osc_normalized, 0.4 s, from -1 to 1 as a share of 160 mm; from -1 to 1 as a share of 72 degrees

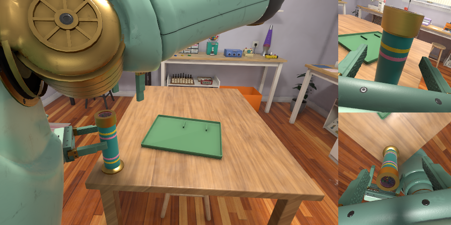R 346 -318 1001, 0 1 -100, -81 -59 -1, 90. L 333 -230 876, 9 -100 0, -100 -9 0, 90. Camera -165 -269 1192, 84 -29 -45, -32 -95 2

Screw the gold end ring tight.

[0.027, -0.216, 0.031, 0.000, 0.000, 0.000, -0.63, -0.003, 0.230, 0.010, 0.000, 0.000, 0.000, -0.63]
